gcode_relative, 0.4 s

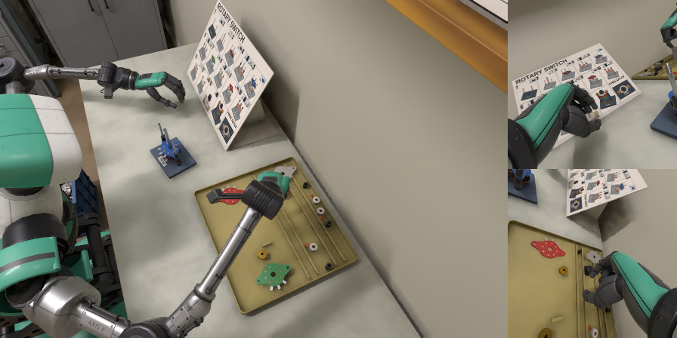R 656 -250 103, 13 -7 -99, 54 84 1, 16, tips 15 25 124, 15 69 125, 7 43 74, -10 40 66, -22 39 60. L 569 224 78, 50 -43 -75, -75 22 -63, 20, tips 15 -30 124, 21 -64 125, 4 -65 125, -12 -65 122, -27 -67 109. Base. Camera 432 -577 806, 27 51 -82, 89 -45 2

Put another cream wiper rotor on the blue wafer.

T1 G91 G1 X37.0 Y-65.8 Z-24.9 A0.5 B1.1 C-0.6 S16.2
T2 G91 G1 X0.0 Y0.0 Z0.0 A0.0 B0.0 C0.0 S20.0
